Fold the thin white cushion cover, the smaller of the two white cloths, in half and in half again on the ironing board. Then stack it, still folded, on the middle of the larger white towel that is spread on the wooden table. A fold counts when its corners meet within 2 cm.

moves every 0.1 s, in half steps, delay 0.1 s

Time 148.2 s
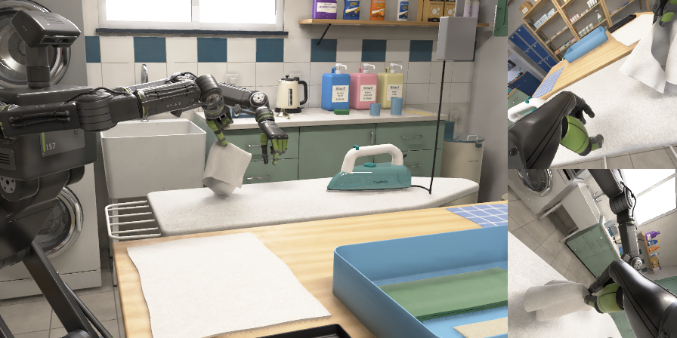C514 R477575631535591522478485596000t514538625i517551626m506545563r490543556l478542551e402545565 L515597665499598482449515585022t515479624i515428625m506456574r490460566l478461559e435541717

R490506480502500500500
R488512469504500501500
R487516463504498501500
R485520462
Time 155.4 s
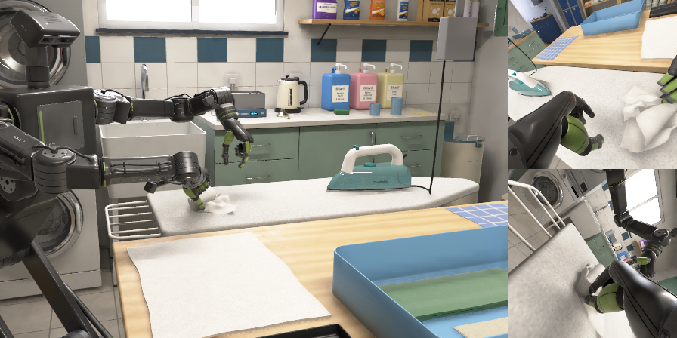C514 R463612592530588537473470592000t514538625i517551626m506545563r490543556l478542551e388573528 L486591635481596479412492546022t515479624i515428625m506456574r490460566l478461559e434562720

L496474469502500490500e516486481
L495476475502498492500e514488482
L494480478503498494500e510488488
L495484485503500494500e511488486
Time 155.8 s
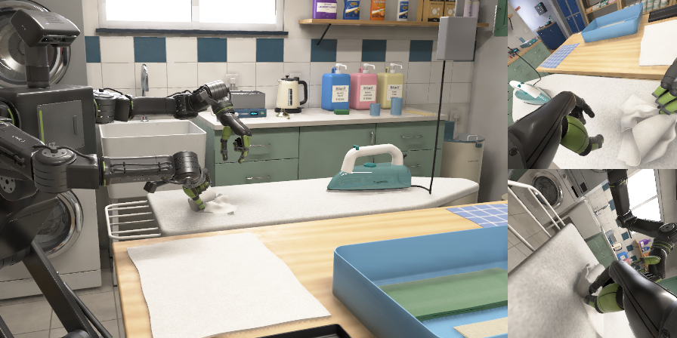C514 R463612592530588537473470592000t514538625i517551626m506545563r490543556l478542551e388572528 L485586628487597481411497545022t515479624i515428625m506456574r490460566l478461559e437559716

L496486487501500494500e505494493
L498488491e505492493
L497492495500500498500e503494494
hold
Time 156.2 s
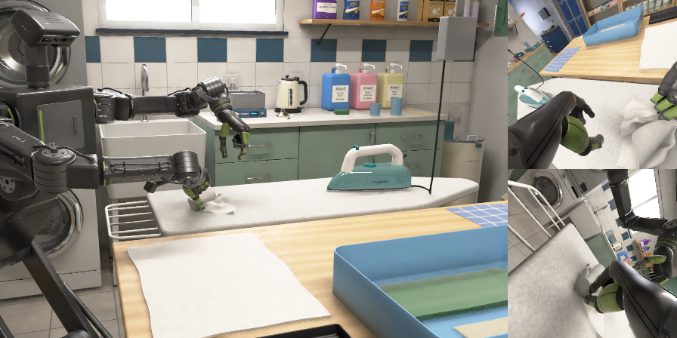C514 R463612592530588537473470592000t514538625i517551626m506545563r490543556l478542551e388573528 L485584626491598482411500545022t515479624i515428625m506456574r490460566l478461559e438556714

hold
hold
hold
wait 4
L495500493498488502500t501499500
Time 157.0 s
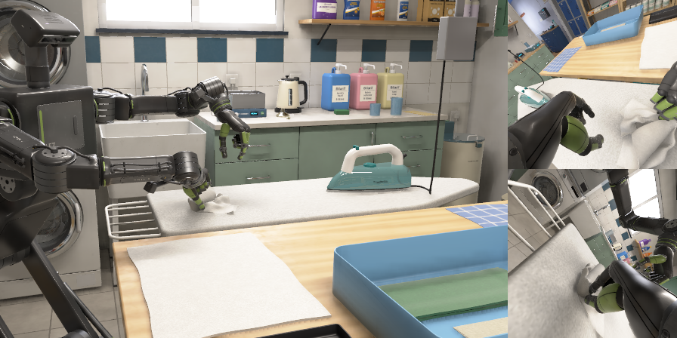C514 R463612592530588537473470592000t514538625i517551626m506545563r490543556l478542551e388573528 L485584626491598482411500545022t515479624i515428625m506456574r490460566l478461559e439556714

L492502486497476504500t501493499i501505500m500500499r500500499l501500499
L487508481497472506500t500497500i500501501m500501500r500499500l501500500
L487514481497470506500t500492499i500506499m500500498r500499498l500499499
L487520481497466507500t499503500i499498500m500500501r500500501l500500501
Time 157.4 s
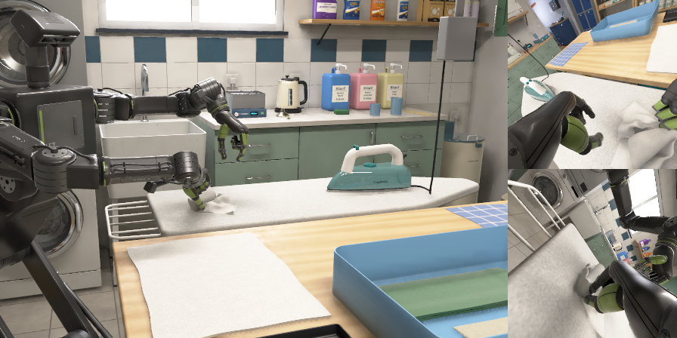C514 R463612592530588537473470592000t514538625i517551626m506545563r490543556l478542551e388573528 L484585623491597479405498532016t516475624i516430625m506456574r490460565l479461559e440557712

L489522484497464507500
L489524484497464507500t500505501
L490526486497464507500
L490526488497464507500
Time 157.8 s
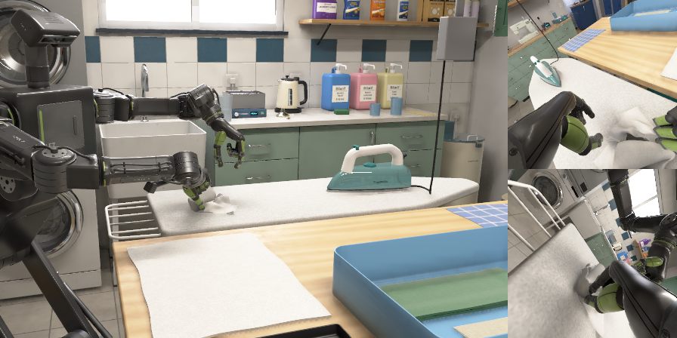C514 R463612592530588537473470592000t514538625i517551626m506545563r490543556l478542551e388573528 L482590619492596474400493506019t515477624i515429625m506457574r490460566l479461560e443559707

L492526488497464506500
L492528490497464506500
L492528490497464507500e512508472
L493526493497466507500
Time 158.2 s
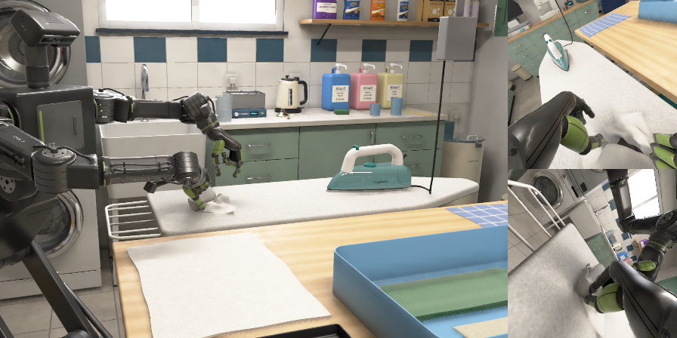C514 R463612592530588537473470592000t514538625i517551626m506545563r490543556l478542551e388573528 L481596617494595469403488480020t515478625i515428625m506456574r490460566l479461560e445562701

L493526495497468506500
L493528495499470506500
L494526497499474506500
L496520497499482504500
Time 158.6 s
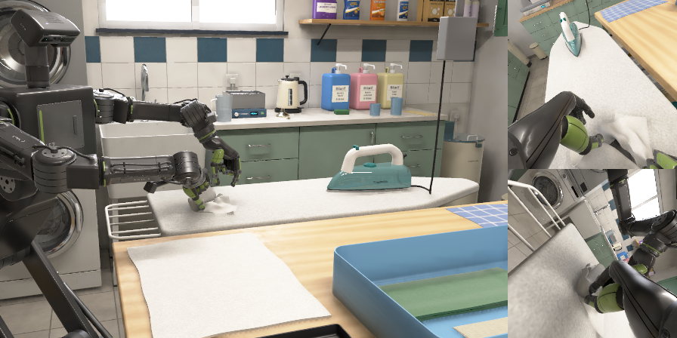C514 R463612592530588537473470592000t514538625i517551626m506545563r490543556l478542551e388573528 L480603616498594466411482457020t515478625i515428625m506456574r490460566l479461560e447564696

L496512499
L496504499
hold
hold
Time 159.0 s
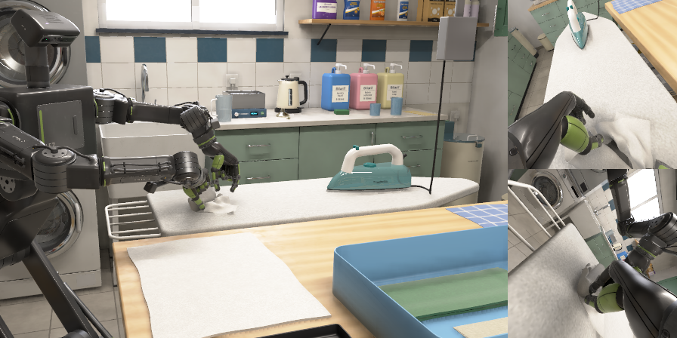C514 R463612592530588537473470592000t514538625i517551626m506545563r490543556l478542551e388573528 L480606615499594465416480450020t515478625i515428625m506456574r490460566l479461560e447566695

L498510498
L496520497
L494524499
L496520499
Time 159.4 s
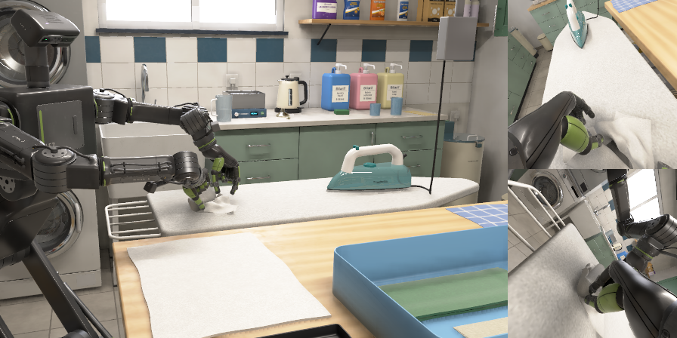C514 R463612592530588537473470592000t514538625i517551626m506545563r490543556l478542551e388573528 L480609615499594465416480450020t515478625i515428625m506456574r490460566l479461560e447567694

L498516500
L498512500
L496506499
hold
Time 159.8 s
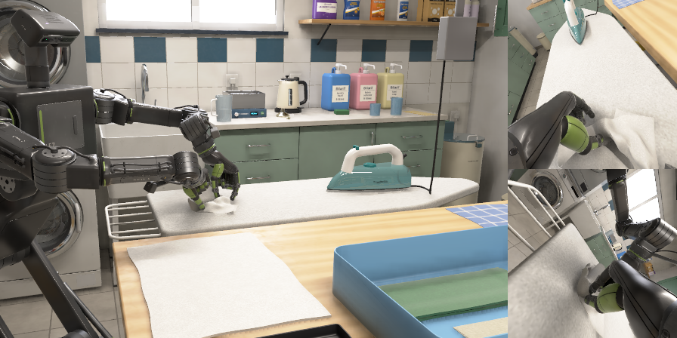C514 R463612592530588537473470592000t514538625i517551626m506545563r490543556l478542551e388573528 L480613615499594465416481450020t515478625i515429625m506456574r490460566l479461560e447569695

Li500500501
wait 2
L497500495500508502500
L497500493500516502500t500499500i499500500
L497500493498518500500i499501500
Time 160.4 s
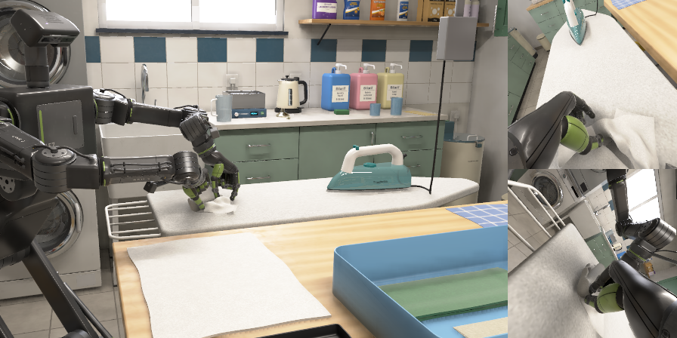C514 R463612592530588537473470592000t514538625i517551626m506545563r490543556l478542551e388573529 L480613615498594466415481452020t515478625i515429626m506456574r490460566l479461560e447569695

L497500495498514500500i500501500
L496500497499508504500t500494499i501506499m500500499r500500499l500500499
L494500497499502506500t501489498i502511498m500500497r500500497l500500497e502492500
L493500497497500506500t501484496i502516496l501500497
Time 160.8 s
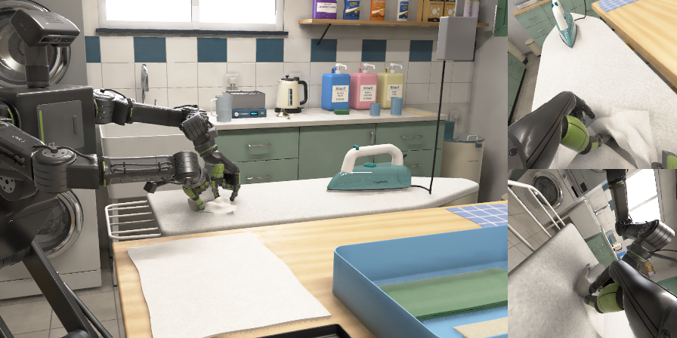C514 R463612592530588537473470592000t514538625i517551626m506545563r490543556l478542551e388573529 L480613614494594465410480460018t515476624i515431625m506457574r490460566l479461560e446569697

L492498498497500506500t501486496i502513496m500500497r500500497l501499497
L492496498497500507500t500488497i501511497m500500497r500500497l501499497
L494496497497500507500t500493498m500500497r500500497
L496498497t500494499i500506499m500500497r500500497l500500498
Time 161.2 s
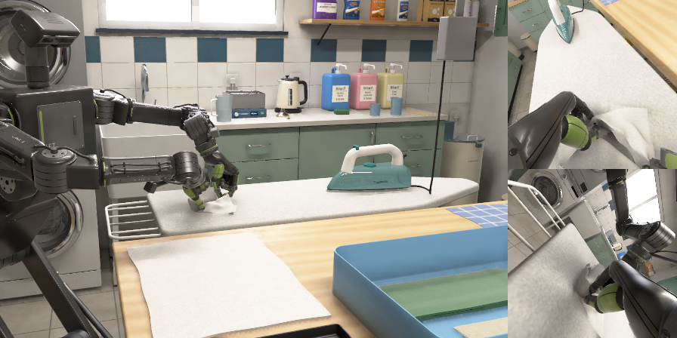C514 R463612592530588537473470592000t514538625i517551626m506545563r490543556l478542551e388573528 L479613614489592463412474461000t516461621i517446622m506457570r490460562l479460556e446568697

L496498499t501493498m500500497r500500497l500500498
Lt501495499i501505499m500500497l500500498
Lt500497500i500503500m500500497r500499497l500499498
Lt500499500i500501500m500500497
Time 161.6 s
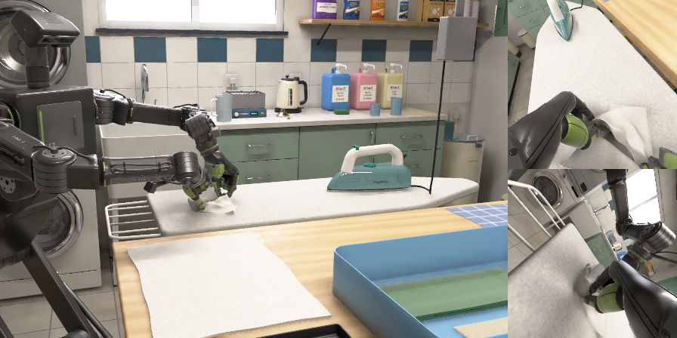C514 R463612592530588537473470592000t514538625i517551626m506545563r490543556l478542551e388573528 L478613614488592462412473461000t516461622i517446623m506456567r491460559l479460553e446568697

Lt500500501i500500501m500499498
Lt500501501i500499501m500499500r499498500
Lt500502501i500498501m500500502r499499502l500500501
Lm500500503l500500502
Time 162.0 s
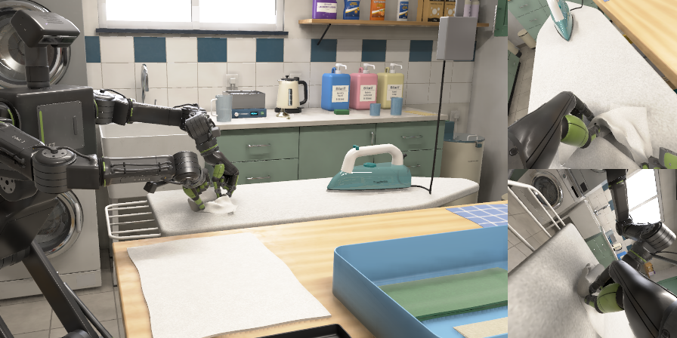C514 R463612592530588537473470592000t514538625i517551626m506545563r490543556l478542551e388573528 L478613614488592462412473461000t516462623i517445624m506456564r490458557l479459552e446568697

Lm500501504r500501503l500501503
Lr500501503
Lm500500503r500501503l501501503
R496498497t503519493i503485494m500499502r500499501l500500501 Lt500494498i500506498
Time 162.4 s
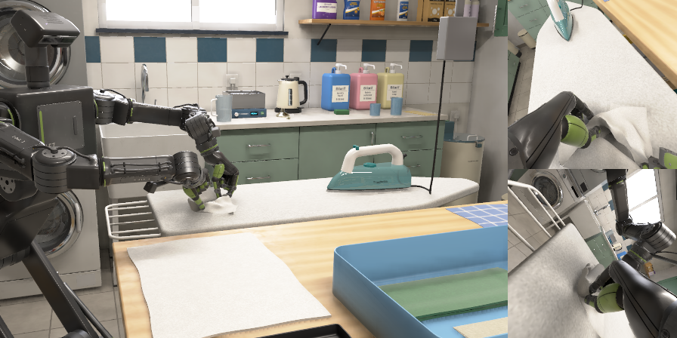C514 R463612592530588537473470592000t514538625i517551626m506545563r490543556l478542551e388573528 L478613614488592462412473461000t516463623i517444625m507457568r490459561l478460555e446568697

R499496494t502505497i500499498m500499507r500498503 Lt501488496i502512495m500499500r500499499l501499500
R500494492t500492499i497515501m500499507r501496507l501498505 Lt502483494i503516493m500500497r500500497l500499498
R499494494t500488500i492517500m500500506r500498508l501498504 L498496500t501485494r500500497
R499496494t501486500i495515499m500500506 L498494500m500500497r500499497l500500498
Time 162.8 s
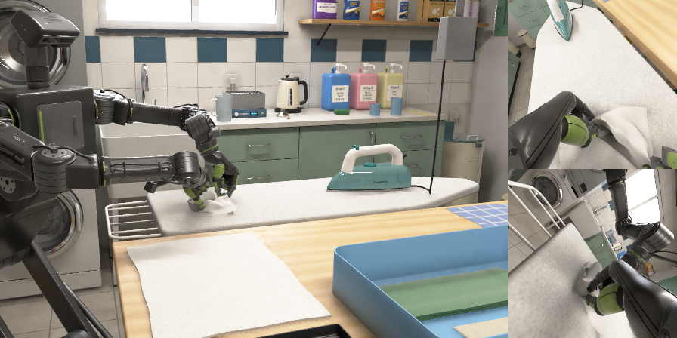C514 R464611591530588537473470592000t515537624i518558626m506544569r490540561l478540554e388573528 L478613614488592462412473461000t517460623i518447624m507456568r490459560l479460555e446568697

R500496492t500497500i498502499m500500502r500501503l500500502 L498490500m500500497r500499497l500499498
R499492494t500490500i499509500m500500502r500500502l500500502 L498484500m500500497l500499498
R499488494t500488500i500511500m500500501 L496476501m500499497r500499498l500499498
R500484492500502502500r500500501l500500502 L495466503l500499498
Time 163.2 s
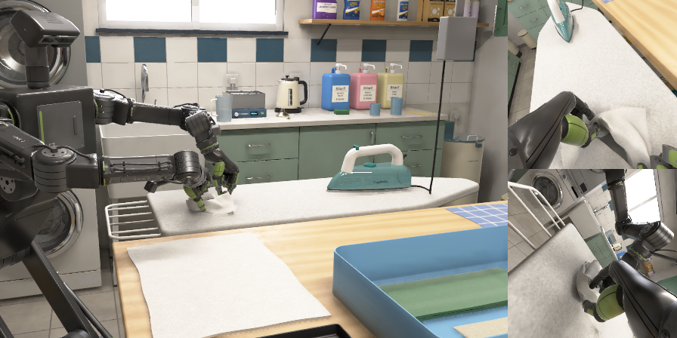C514 R464611590530588537473470592017t515525624i515570626m506544573r490540566l478540557e389572528 L478611614488592462412472461000t517459622i518447624m507456564r490458557l478459552e446567697

R500482490501504504500i500505500m500500501 L497456506500502498500r500499499
R502480490505510507500 L497452506501504496500
R504480491506518511500 L497452506502506492500
R504478491507522516500l501499501e498490491 L497454506500506490500
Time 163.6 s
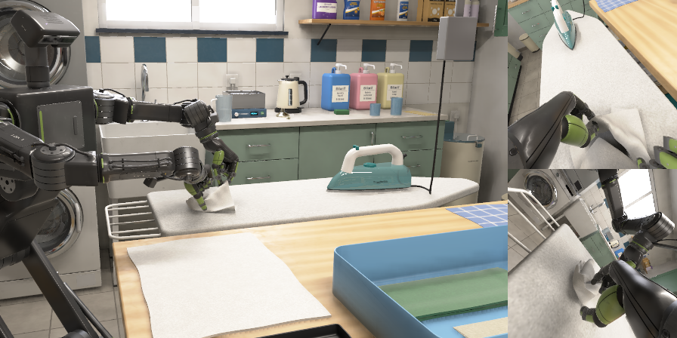C514 R465607588528588537480467592030t515516624i515578625m506544574r490540566l478540559e388571528 L478602615489592463411475463000t514458622i519448623m507455563r490457556l478458551e446564698

R504478491509522518500e496488491 L497452506500506488500
R504480489509524518500e494490489 L497450506500506488500
R504482489508526520500 L497452506500506490500
R504480489508526520500 L499452506500508488500
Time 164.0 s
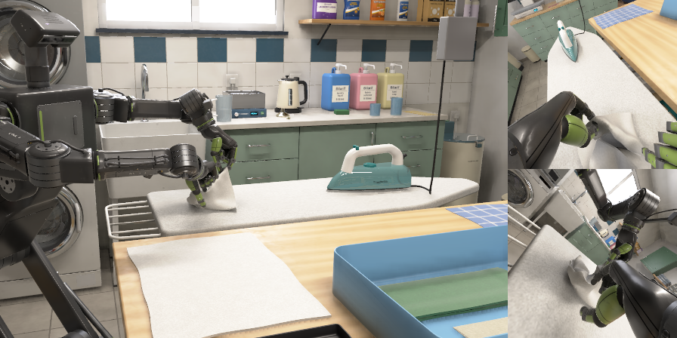C514 R466603585522590538501461592031t515515624i515578626m506544574r490540566l479539560e387569525 L478592617496593463407482467000t514458622i519448623m507455563r490457556l478458551e446561700

R506482489508526520500 L499452506502508488500
R506482489510526520500 L499452506500508488500
R506482489510526520500 L499454506500508488500
R506482489508528520500 L499452506501508486500
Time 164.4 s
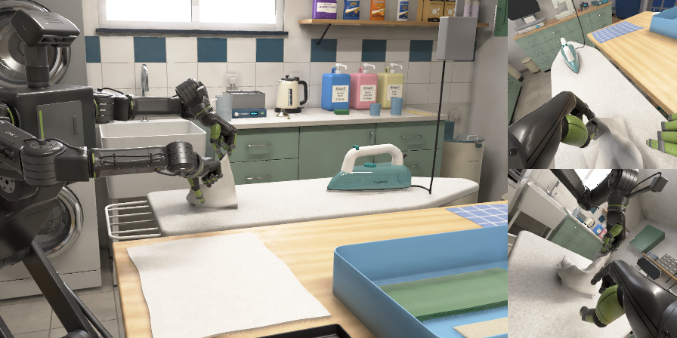C514 R468600583516590541525457586031t515515624i515578626m506544574r490540566l479539560e385567522 L479582618502593464404491473000t513458622i519449623m507455563r490457556l478458551e445557702

R506482489508528520500 L499452506501508486500
R507480487510528522500e497494493 L499452506501508486500e496480511
R507482487510530522500e496480489 L499454506500508488500
R508482489510530522500e494472489 L499452506501508486500
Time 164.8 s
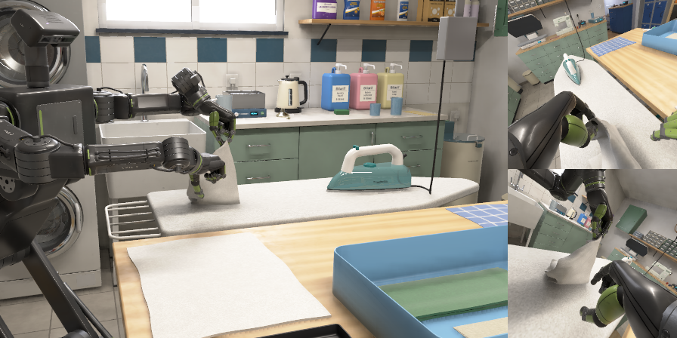C514 R470596581510589544550457575031t515515624i515578626m506544574r490540566l479539560e384565520 L479572620509593464402501478000t512458622i519449623m507455563r490457556l478458551e444554704

R506482489510528520500e492476488 L499454506501508486500
R508480489510528520500 L499452506501508486500
R508482489508528522500 L499454506500508488500
R508480491508530522500 L501452506501508486500
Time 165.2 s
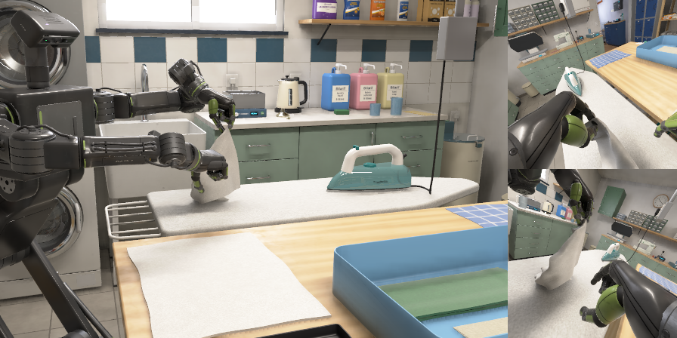C514 R472593579505587549571462559031t515515624i515578626m506544574r490540566l479539560e382560517 L480563621516592464402511485000t512458622i519449623m507455563r490457556l478458551e443551706

R508482491510528520500 L501452506501508486500
R507482493510528520500 L499452504500508488500
R509482494510528522500 L499454504500508488500
R509480498508526520500 L499452504501506486500e494482509
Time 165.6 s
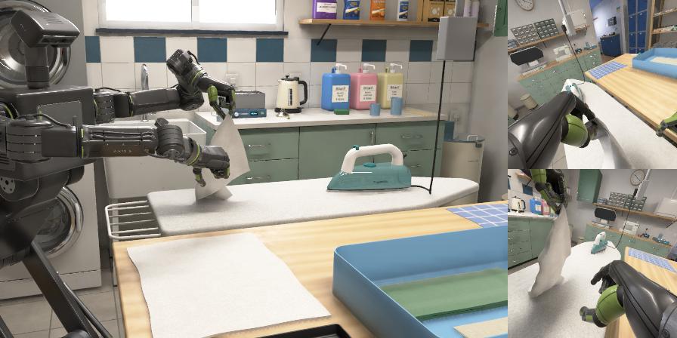C514 R474589578502584554588472540031t515515624i515578626m506544574r490540566l479539560e381554516 L481553622522590463403520491000t512458622i519449623m507455563r490457556l478458551e442548707

R508480502508526520500 L499452504500506488500
R504482509508526520500 L497452504500508488500
R502486513509526518500 L498454502500508488500
R499488514507524518500e505452515 L498452502500506488500
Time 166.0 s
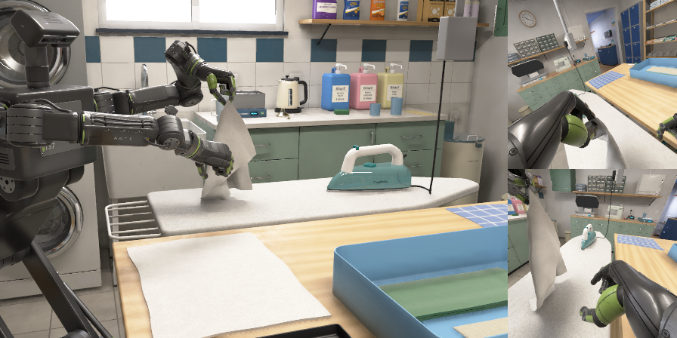C514 R476586579501581559597484520031t515515624i515578626m506544574r490540566l479539560e382546517 L481543624529588462405529496000t512458622i519449623m507455563r490457556l478458551e441545709

R497490516507522518500 L498454500500506488500
R495492513507522516500 L496464499500506490500
R494496511507520516500 L496474499500506490500
R495496503504514511500 L496482499
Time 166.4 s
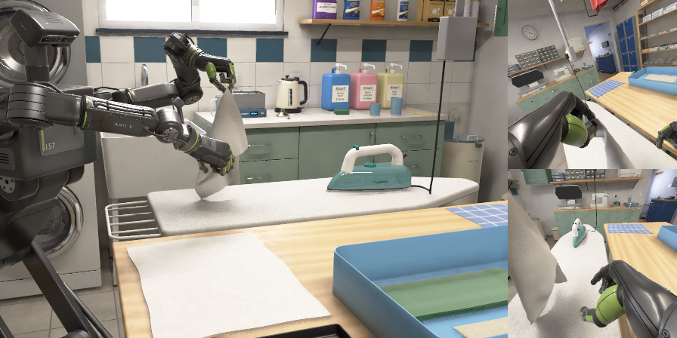C514 R476584582501577563600496503031t515515624i515578626m506544574r490540566l479539560e382536520 L482535624534586461407537500000t511458622i519450623m507455563r490457556l478458551e441543709

hold
R498498500
hold
hold
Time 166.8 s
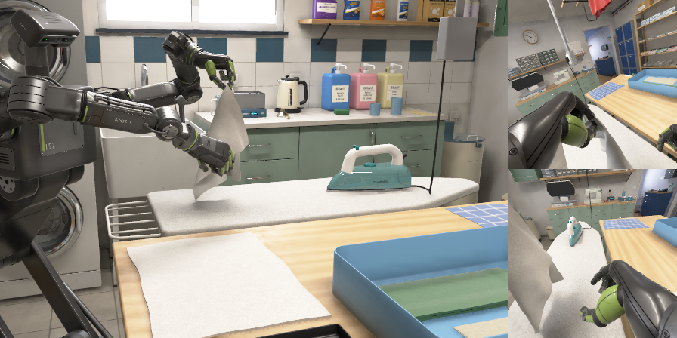C514 R476584583501577564600500498031t515515624i515578626m506544574r490540566l479539560e382533522 L482534624535585461408539501000t511458622i519450623m507455563r490457556l478458551e441543709

hold
R496496501
hold
R496498501
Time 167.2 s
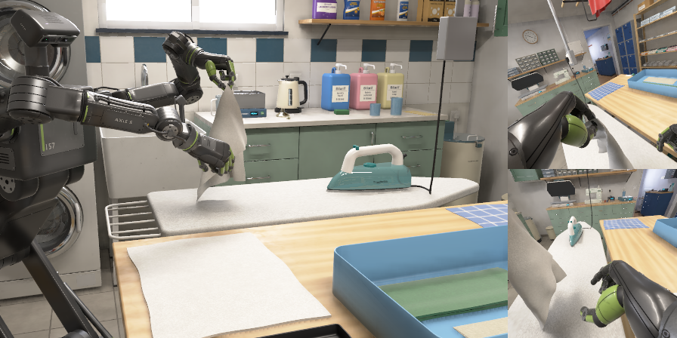C514 R476584583501577564600500498031t515515624i515578626m506544574r490540566l479539560e382533522 L482534624535585461408539501000t511458621i519450623m507455563r490457556l478458551e441543709

hold
hold
hold
hold
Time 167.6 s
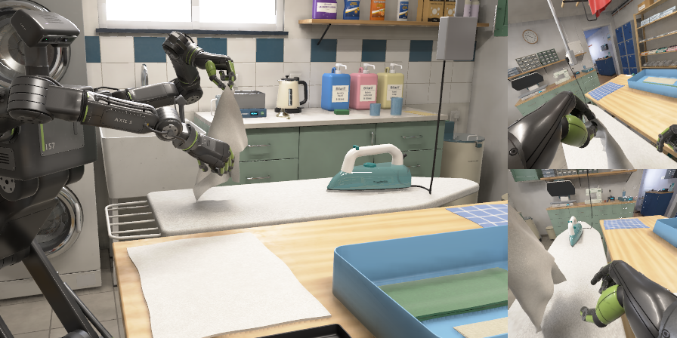C514 R476584583501577564600500499031t515515624i515578626m506544574r490540566l479539560e382533522 L482534624535585461408539501000t511458621i519450623m507455563r490457556l478458551e441543709

hold
hold
hold
hold
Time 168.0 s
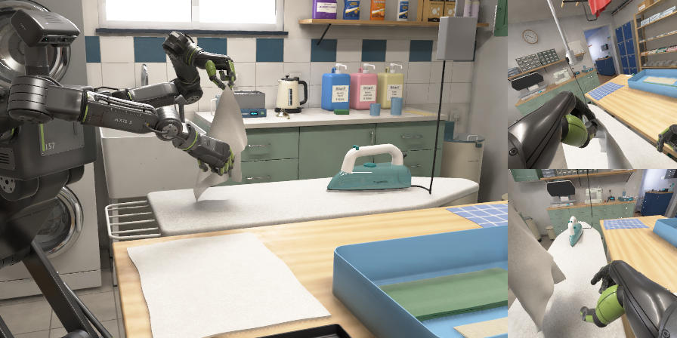C514 R476584583501577564600500499031t515515624i515578626m506544574r490540566l479539560e382533522 L482534624535585461408539501000t511458621i519450623m507455563r490457556l478458551e441543709

hold
hold
hold
hold
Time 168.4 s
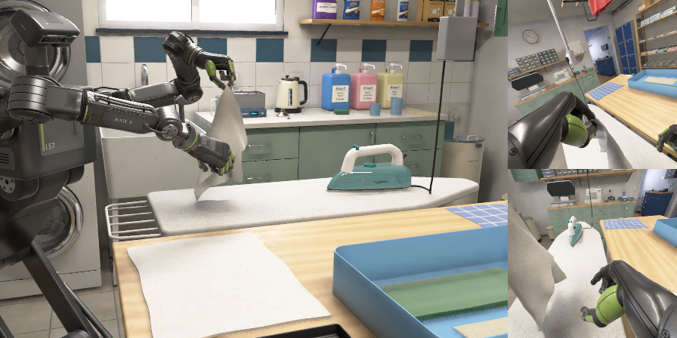C514 R476584583501577564600500499031t515515624i515578626m506544574r490540566l479539560e382533522 L482534624535585461408539501000t511458621i519450622m507455563r490457556l478458551e441543709

hold
hold
hold
hold
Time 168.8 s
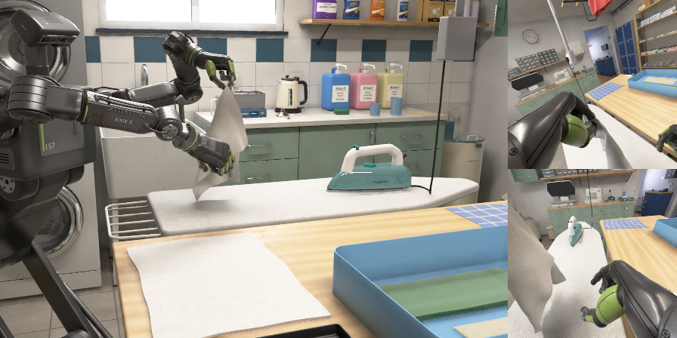C514 R476584583501577564600500499031t515515624i515578626m506544574r490540566l479539560e382533522 L482534624535585461408539501000t511458621i519450622m507455563r490457556l478458551e441543709

hold
hold
hold
hold
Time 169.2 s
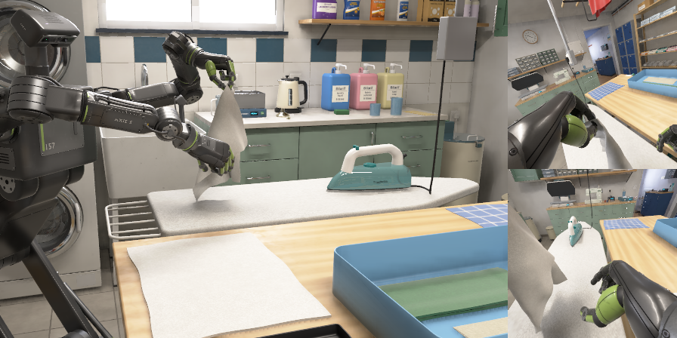C514 R476584583501577564600500499031t515515624i515578626m506544574r490540566l479539560e382533522 L482534624535585461408539501000t511458621i519450622m507455563r490457556l478458551e441543709

hold
hold
hold
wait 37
L494496497511504498500
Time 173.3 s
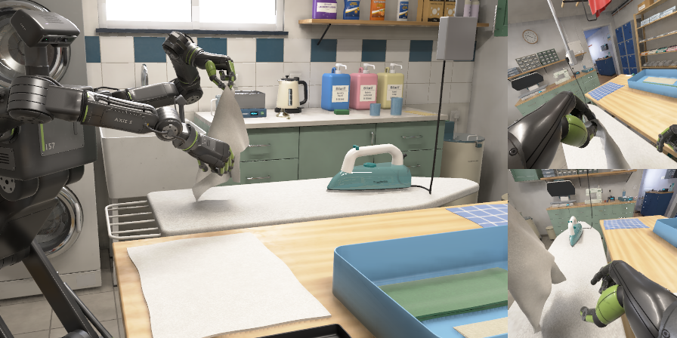C514 R476584583501577564600500499031t515515624i515578626m506544574r490540566l479539560e382533522 L482534624535585461408539501000t511458621i519450622m507455563r490457556l478458551e441543709

L493494495521508496500
L491492494525510497500
L491492494527510497500
L489490492529512495500
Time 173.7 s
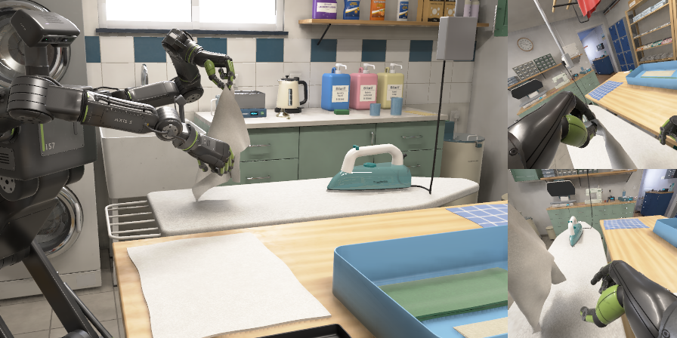C514 R476584583501577564600500499031t515515624i515578626m506544574r490540566l479539560e382533522 L481533624535589470409540511000t510457621i519450622m507455563r490457556l478458551e442541706

L489492492529512495500
L489492494531512496500
L489492494531512496500
L489492492532512494500
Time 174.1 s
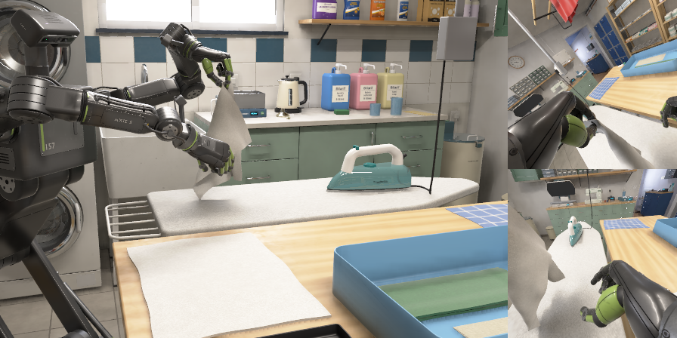C514 R476584583501577564600500498031t515515624i515578626m506544574r490540566l479539560e382533522 L479532623536593487412538527000t510457621i519450622m507455563r490457556l478458551e443537701

L489492492532512494500
L487492491532512494500
L487494491533512496500e500474478
L487494491531512496500
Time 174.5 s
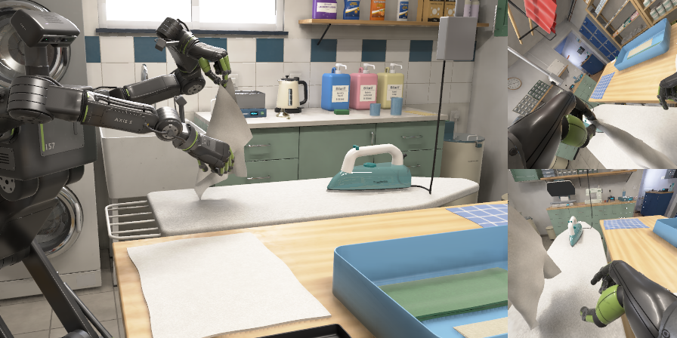C514 R476584583501577564600500499031t515515624i515578626m506544574r490540566l479539560e382533522 L478531622539592506416533544000t510456621i519450623m507455563r490457556l478458551e444532696

L489492494531512496500t507490497
L489494494529510495500
L489494494527510495500
L489496492525510497500e495476485
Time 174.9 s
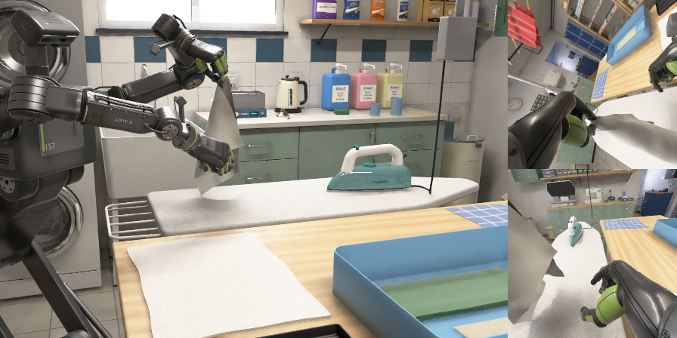C514 R476584583501577564600500499031t515515624i515578626m506544574r490540566l479539560e382533522 L476530622543587524421523557000t510455620i519450623m507455563r490457556l478458551e444527692

L493496495523508496500e491472492
L494496497515506499500e493480497
Lt507491497i500512495
L498498502500500500500
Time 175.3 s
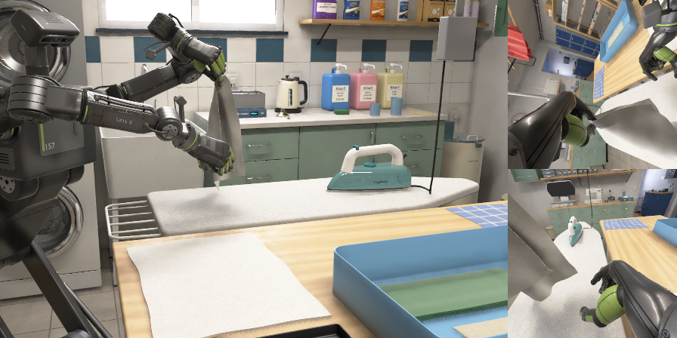C514 R476584583501577564600500499031t515515624i515578626m506544574r490540566l479539560e382533522 L475529621546582535425515565000t509454620i519450623m507455563r490457556l478458551e443522690

hold
L496498499t508490497
Li502513494
hold
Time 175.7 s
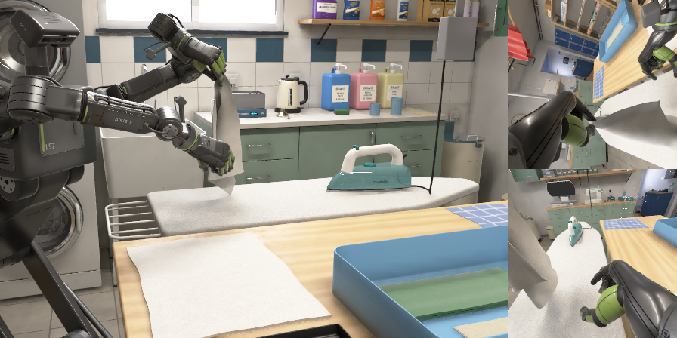C514 R476584583501577564600500499031t515515624i515578626m506544574r490540566l479539560e382533522 L475529621546582535425515565000t508455621i517450623m507455563r490457556l478458551e443522690

Lt509489496
hold
hold
hold
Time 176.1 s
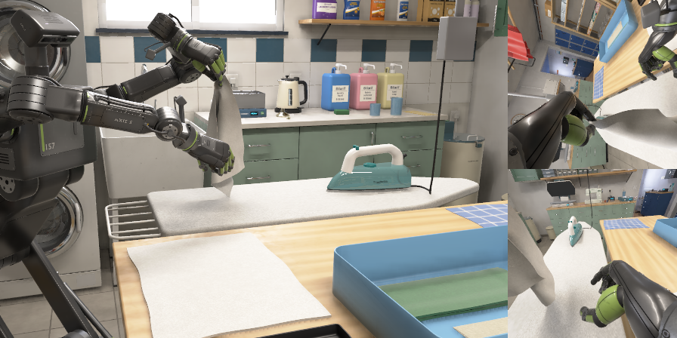C514 R476584583501577564600500499031t515515624i515578626m506544574r490540566l479539560e382533522 L475529621546582534425515565000t508455621i517450623m507455563r490457556l478458551e443522690

hold
hold
hold
hold
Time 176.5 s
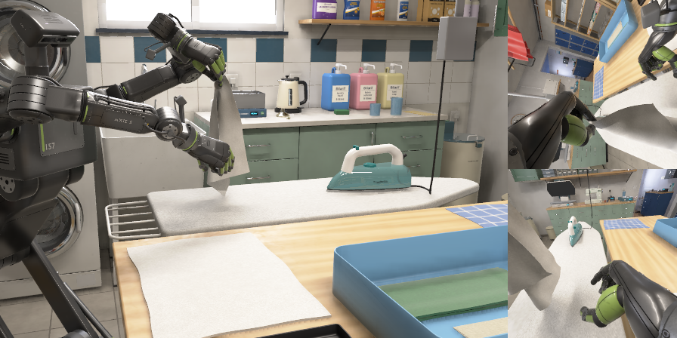C514 R476584583501577564600500499031t515515624i515578626m506544574r490540566l479539560e382533522 L475529621546582534425515565000t508455621i517450623m507455563r490457556l478458551e443522690

hold
hold
hold
hold
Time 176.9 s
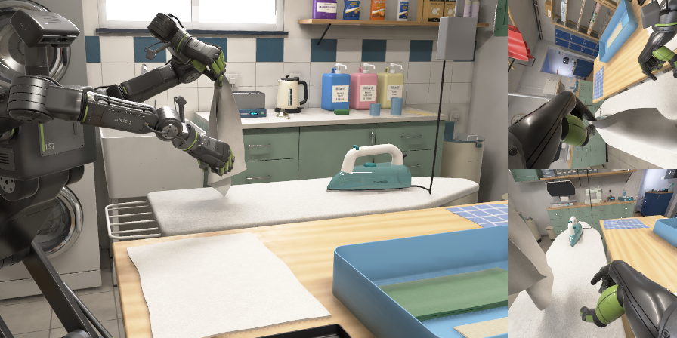C514 R476584583501577564600500499031t515515624i515578626m506544574r490540566l479539560e382533522 L475529621546582534425515565000t508455621i517450623m507455563r490457556l478458551e443522690

hold
hold
hold
hold
